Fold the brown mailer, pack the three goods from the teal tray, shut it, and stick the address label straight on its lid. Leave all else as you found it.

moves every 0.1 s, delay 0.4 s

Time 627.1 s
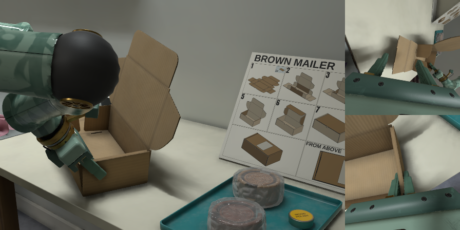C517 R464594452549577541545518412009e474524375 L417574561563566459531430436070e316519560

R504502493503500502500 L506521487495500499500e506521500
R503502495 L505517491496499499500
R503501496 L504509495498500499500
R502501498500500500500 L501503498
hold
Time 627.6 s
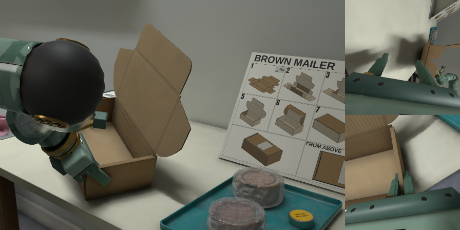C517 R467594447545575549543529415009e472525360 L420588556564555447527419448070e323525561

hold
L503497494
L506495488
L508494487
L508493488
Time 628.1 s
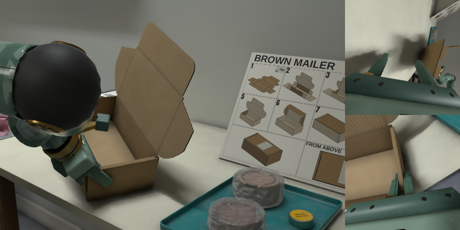C517 R468594446544575549543530415009e471526357 L421592555565553446526417450070e324529561

L507492489
L505491490
R499501499499500500500 L503492494
R499501499498500499500 L501494497
R499501500497500499500 L500496498499501501500
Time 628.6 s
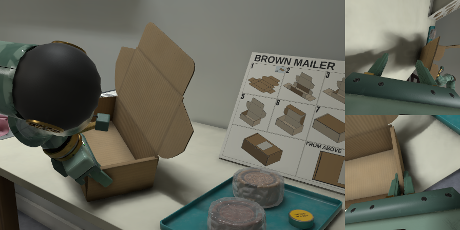C517 R468594446544575549543530415009e471526357 L425589548565553446526417450070e325529561

R499501500496500498500 L500496498
R498501501496500498500 L501496498
R498501501496500498500 L502496498500501500500
R498501501496500498500e503496512 L502497497
R499502501496500498500 L502497496499501501500
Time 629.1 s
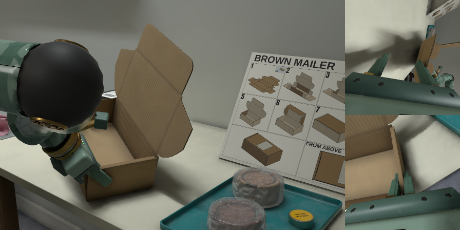C517 R468594446546576546544526414009e472525359 L426586546564554445527417451070e325528561

R499502501496499498500 L502498495
R499502501496499498500 L502499494500501501500
R499501501496500498500 L503500494
R499501501496500498500 L503500494500502500500
R498501502496500498500 L503501494
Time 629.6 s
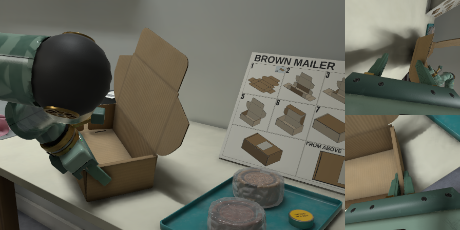C517 R467594447548577541544519412009e473524364 L427584545563554443527417451070e326528562

R498501502496500498500 L503501494500501501500
R498501501496500498500 L503501493
R498501501496499498500 L504501493499501501500
R498501501496499498500 L503501492
R498502501496499498500 L503501492500501500500
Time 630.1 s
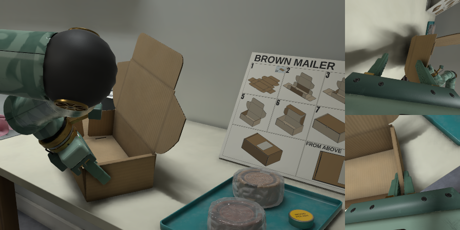C517 R467594447551578535544511411009e474523370 L429585542561554442526417450070e327528562

R499502501497499498500 L503502492500501500500
R500502501497500499500 L503502494
R500502500498500499500 L503502495
R500502500498500499500 L503502496500500501500
hold
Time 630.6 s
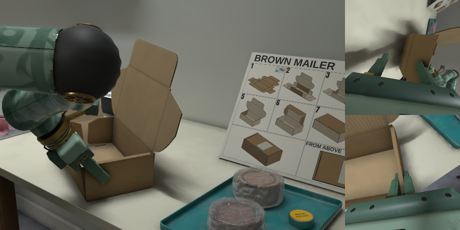C517 R466594448554578530545503411009e474523376 L430585538559554440526417450070e330529562

hold
hold
L501498497500501500500
L503496493
L506495489500501501500
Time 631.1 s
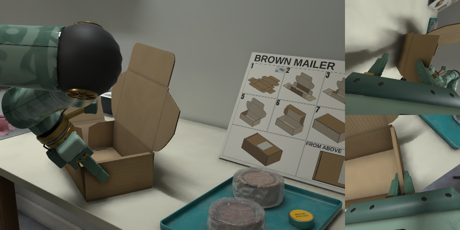C517 R466594449556579527545499411009e474522378 L432586536558555440527417451070e332530562

L508493486
L509491485500501501500
L507491485501502502500
L507493484501502502500
L507496484500502502500
L507497484500502502500
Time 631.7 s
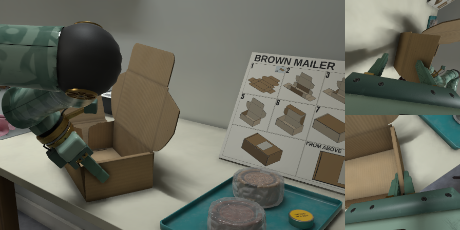C517 R466594449556579527545499411009e474522379 L434584532557555439527418450070e334529562

L508498484501502502500
L508498484501502502500
L508498484501502502500
L509500484501502502500
L510502484501503502500
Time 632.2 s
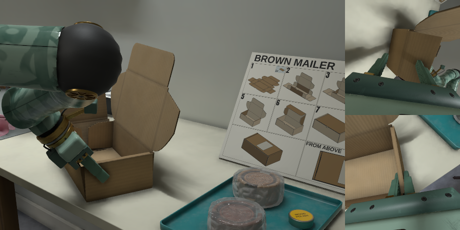C517 R466594449555579527545499411009e474522378 L438581523552558438528419448070e341528563

L509503485502503503500
L508503485502502503500
L508503488502502504500
L507504490502503504500
L505505492503503504500
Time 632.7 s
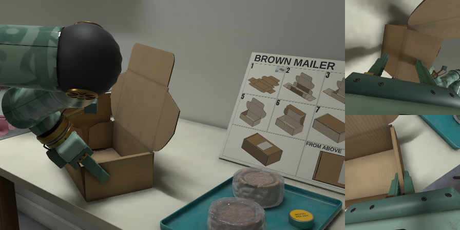C517 R466594449556579527545499411009e474522378 L443581515548561437529421446070e347528562

L504505493504502505500
L503506494504502505500
L502507495504502504500
L501508497505501504500
L501509498505501504500
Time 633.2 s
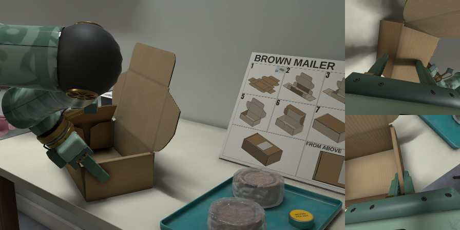C517 R466594448556579527544499410009e474522379 L446584509540567437532426441070e356528561

L501510498505501503500
L501509498505500503500
L500507498503500502500
L500505499502500501500
L500503499
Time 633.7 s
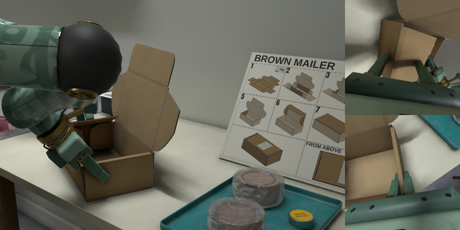C517 R466594448556579527545499410009e474522379 L447587507532575442536434434070e363526559

hold
hold
hold
L501503500502500501500
L501505500505500502500
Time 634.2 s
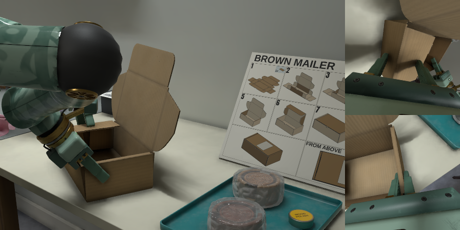C517 R466594448556579527545499410009e474522379 L447590507530579446538438431070e365525558

L501505500506500503500
L500505500506500503493
L500505500506500503500
L500505500506499503494
L500506500508498501500
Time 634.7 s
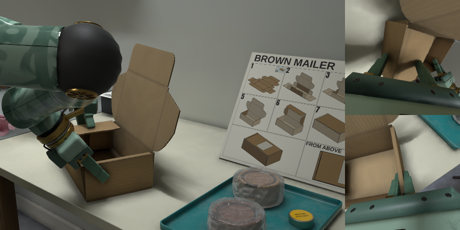C517 R466594448556579527545499410009e474522379 L447591507528582450539442428070e368524558

L500506500509498500490
L499506501509498499494
L500506500509497498495
L499506501509498499494e507490496
L499505500509498499495
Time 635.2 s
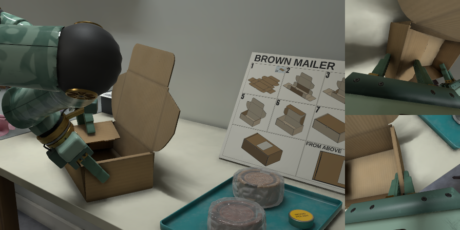C517 R466594448556579527544499410009e474522379 L447594508525589462542454422052e372520556

L499506501509498499496
L499507501509498499494
L499508501508499499500
L499506502508499499493
L499506502509499499500
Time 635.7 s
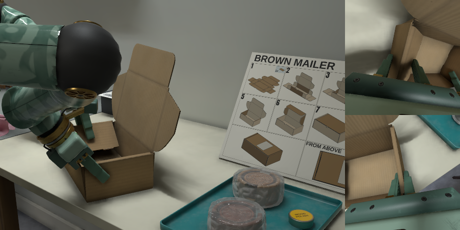C517 R466594448556578527544499410009e474522379 L446596509529593479545467417043e375515554

L499506501509499499493
L499505501508499500496
L499505500507499500492
L499503502507500500493
L499502503506500500500
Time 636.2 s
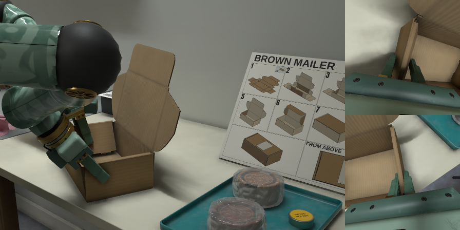C517 R466594448556578527544499410009e474522379 L446599510531595496546481413031e379514552

L499503501505500500497
L499503502504500500500
L499503502502500500500
L499503502501500500490
L499503502501500501490
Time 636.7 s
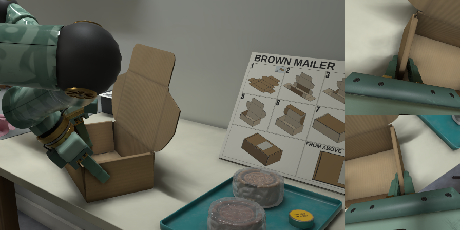C517 R466594448556578527544499410009e474522379 L445600511532595507547491412025e383513549

hold
hold
hold
L499503501501500501515
L499503501501500501490
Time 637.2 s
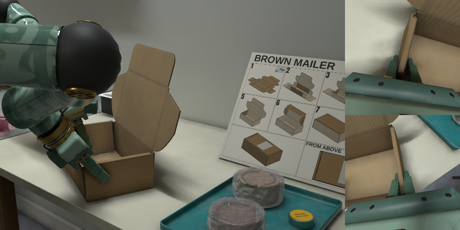C517 R466594448556578527544499410009e474522379 L445600511533594511547494412023e384513549

L499503503502500501480
L498502506504500502483
L498503505
L498505505503500502500
L499506502502499502500
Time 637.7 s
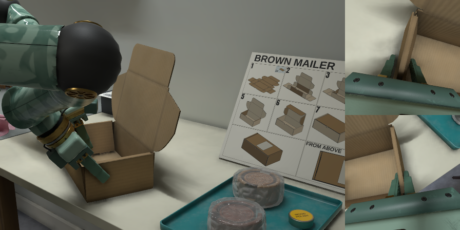C517 R466594448556578527545499411009e474522378 L445601511532594511547495412023e384513549

L500505501502499502500
L500505501
L500505500501499501497
L500505500501499501497
hold
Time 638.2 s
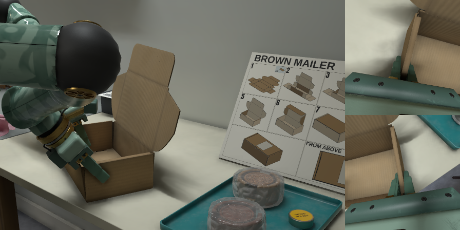C517 R466594448556578527544499410009e474522379 L444601513531594515546499411010e385513548

hold
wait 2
L500507500
L500509500
L500511501
L500512501
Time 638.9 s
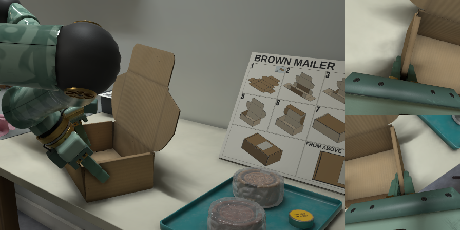C517 R466594448556578527544499410009e474522379 L444601513530594515546499411009e385513548

L500513501
L500514501
L500514501502498501505
L499514501501498501492
L500514501
